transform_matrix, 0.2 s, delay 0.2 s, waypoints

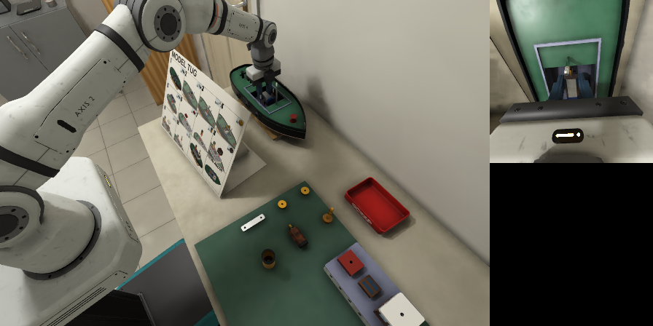R 749 179 78, 0 1 -100, 99 -11 0, 26. Base. Camera 307 -386 675, 28 50 -82, 79 -60 -10
matrix: 0.110 0.994 -0.004 0.749 0.994 -0.110 0.006 0.179 0.006 -0.005 -1.000 0.078; gripper: 0.026
base: 0.000 0.000 0.000

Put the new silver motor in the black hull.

matrix: 0.126 0.992 -0.001 0.749 0.992 -0.126 0.006 0.179 0.006 -0.002 -1.000 0.072; gripper: 0.017
